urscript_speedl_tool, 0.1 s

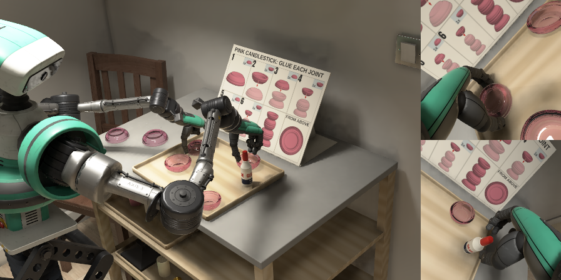R 20 865 1416, 0 100 0, 74 0 67, 41, tips 15 19 124, 24 75 125, 6 75 126, -10 40 66, -22 39 59. L -133 960 1640, -1 100 0, -89 0 -45, 67, tips 15 -7 125, 23 -90 125, 7 -89 125, -10 -43 56, -22 -41 51. Base. Camera 1821, -5 50 87, 100 9 0

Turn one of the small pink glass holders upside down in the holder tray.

speedl(in_tool([-0.002, -0.004, 0.002, 0.00, 0.00, 0.00]), a=5) # right
rq_move(174) # right
set_thumb([0.000, 0.000, 0.000]) # right
set_index([0.000, 0.000, 0.000]) # right
set_middle([0.000, 0.000, 0.000]) # right
set_ring([0.000, 0.000, 0.000]) # right
set_little([0.000, 0.000, 0.000]) # right
speedl(in_tool([0.000, -0.001, -0.005, 0.00, 0.00, 0.00]), a=5) # left
rq_move(79) # left
set_thumb([-0.005, 0.051, 0.000]) # left
set_index([0.000, -0.026, 0.000]) # left
set_middle([0.000, -0.030, 0.000]) # left
set_ring([0.000, 0.000, 0.000]) # left
set_little([0.000, 0.000, 0.000]) # left
set_base([0.000, 0.000, 0.00])
